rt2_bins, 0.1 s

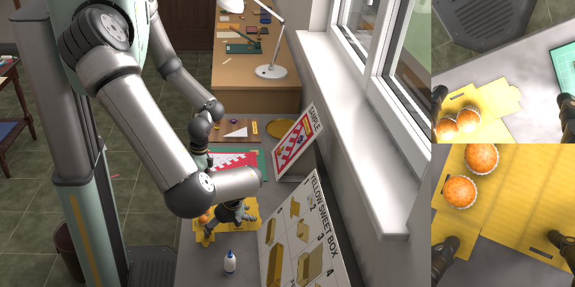R 336 -123 19, -14 26 -96, 88 48 0, 101, tips 0 -60 145, 23 103 129, 0 58 147, -23 103 129. L 254 56 38, -4 -7 -100, 50 86 -9, 126, tips 0 73 146, 23 -102 129, 0 -71 147, -23 -103 129. Base. Camera 294 -985 963, 2 81 -58, 100 -3 -1

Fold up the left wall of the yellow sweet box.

0 128 128 128 128 128 128 60 128 128 128 128 128 128 128 128 128 128 128 128 127 127 128 128 128 128 21 128 128 128 128 128 128 128 129 128 128 128 128 128 128 128
